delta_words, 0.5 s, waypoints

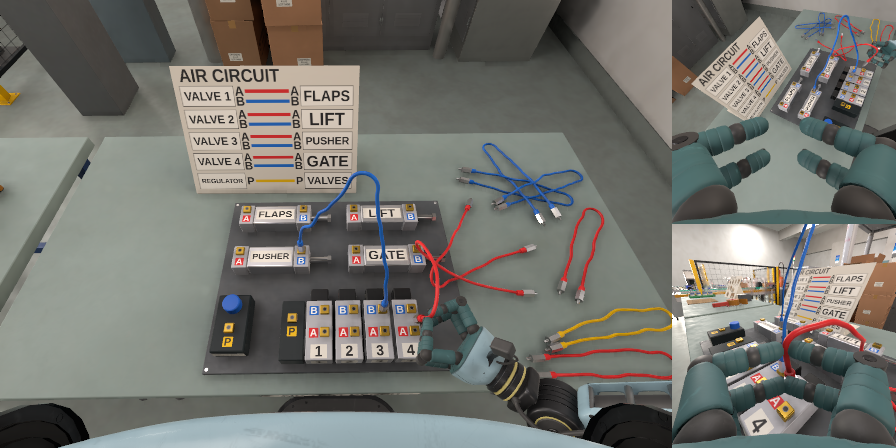R 139 526 157, -77 4 63, 63 0 77, 2, tips 19 -8 108, 19 11 109, -19 6 105, -19 -5 105. L -381 239 260, 60 66 45, 50 13 -86, 26, tips 19 21 109, 19 -21 109, -19 -21 109, -19 21 109. Base. Head 0 57. Camera 1479, 0 84 54, 100 0 0

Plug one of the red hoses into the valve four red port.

R left 7 up 1 away 6 tipaway 0 close 2t500509494i500485488m500493495r500506495 L right 1 cw 1 open 1t500500500i500499500m500500500r500500500 B501500500 E499500
